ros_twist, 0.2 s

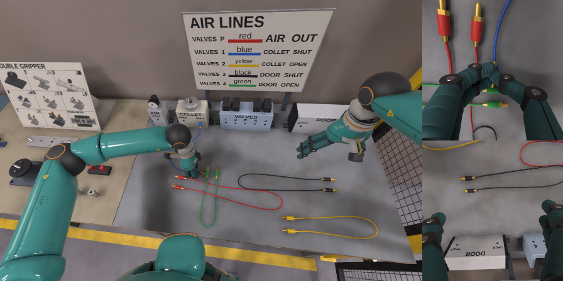R 446 -353 213, 0 0 -100, 0 100 0, 126, tips 0 -75 146, 12 74 147, -12 74 147. L 436 52 33, -1 -5 -100, 100 -1 -1, 0, tips 0 4 144, 12 -4 147, -12 -7 147. Base. Camera 149 -104 732, 51 14 -85, 13 -99 -8

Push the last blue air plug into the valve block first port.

right_twist: {linear: {x: -0.001, y: 0.000, z: 0.002}, angular: {x: 0.00, y: 0.00, z: 0.00}}
right_gripper: {position: 0.126}
right_thumb: {thumb_x: 0.000, thumb_y: 0.000, thumb_z: 0.000}
right_index: {index_x: 0.000, index_y: 0.000, index_z: 0.000}
right_middle: {middle_x: 0.000, middle_y: 0.000, middle_z: 0.000}
left_twist: {linear: {x: 0.000, y: 0.000, z: 0.000}, angular: {x: 0.00, y: 0.00, z: 0.00}}
left_gripper: {position: 0.000}
left_thumb: {thumb_x: 0.000, thumb_y: 0.003, thumb_z: -0.001}
left_index: {index_x: 0.000, index_y: -0.003, index_z: -0.005}
left_middle: {middle_x: 0.000, middle_y: -0.001, middle_z: -0.004}
cmd_vel: {linear: {x: 0.000, y: 0.000}, angular: {z: 0.00}}
